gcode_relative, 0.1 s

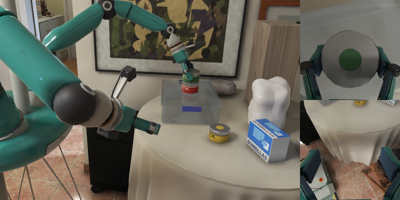R 537 -300 260, 35 79 -51, 90 -44 -7, 96. L 688 377 173, 51 -11 -85, -21 -98 0, 76. Camera 629 -918 573, -10 92 -38, 99 11 2

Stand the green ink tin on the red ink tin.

T2 G91 G1 X0.0 Y0.0 Z0.0 A0.0 B0.0 C0.0 S96.0
